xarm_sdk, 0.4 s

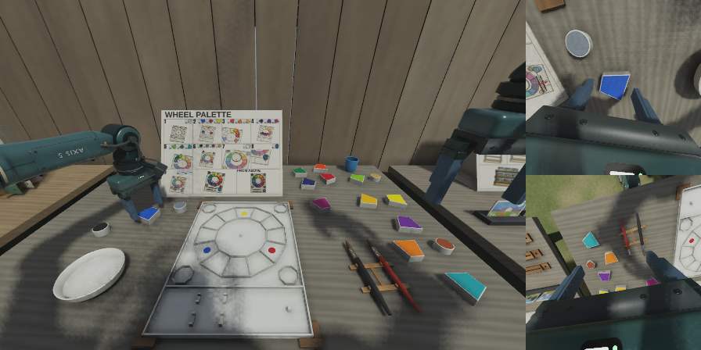R 360 -318 226, 0 0 -100, 0 100 0, 110. L 567 336 39, 0 0 -100, -91 42 0, 68. Base. Head 0 29. Camera 120 0 390, 88 0 -48, 0 -100 0
right.set_servo_cartesian([360.4, -317.9, 225.9, 180.0, 0.0, 180.0])
right.set_gripper_position(850)
left.set_servo_cartesian([566.7, 336.0, 39.4, -179.8, -0.1, -114.9])
left.set_gripper_position(522)
base.move(0.0, 0.0, 0.0)
head.move(0.0, 28.7)

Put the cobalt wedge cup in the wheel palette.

left.set_servo_cartesian([566.2, 334.8, 22.1, -179.7, -0.1, -114.9])
base.move(-0.3, 0.2, 0.0)
